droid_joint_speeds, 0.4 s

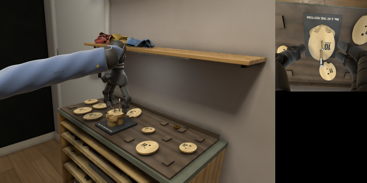R joints 33 3 24 74 -36 -107 -63, 886 -430 113, 3 0 -100, 25 97 1, 76, tips 0 -50 177, 15 48 178, -15 49 178. Torso joints 946. Base. Camera 178 -941 441, 83 48 -28, 50 -86 4

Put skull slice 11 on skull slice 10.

[0.09, -0.09, 0.07, 0.18, 0.02, -0.26, -0.06, 0.50, 0.000, 0.000, 0.000, 0.000, 0.000, 0.000, 0.000, 0.000, 0.000, 0.000, 0.000, 0.000, 0.000]
